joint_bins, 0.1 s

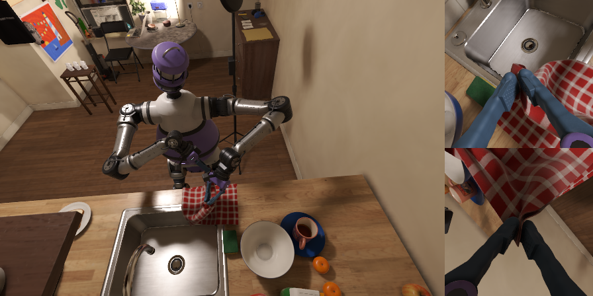R joints 81 5 -69 109 64 -79 -17, 397 148 208, 29 59 -76, -81 -27 -52, 2. L joints 123 50 -120 111 96 -35 -163, 555 155 205, 51 -50 -70, -70 -72 0, 2. Torso joints 264. Camera 925 241 1004, -63 -1 -78, 6 100 -6

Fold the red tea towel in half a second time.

122 127 123 127 119 136 126 0 125 132 126 129 125 129 126 0 128
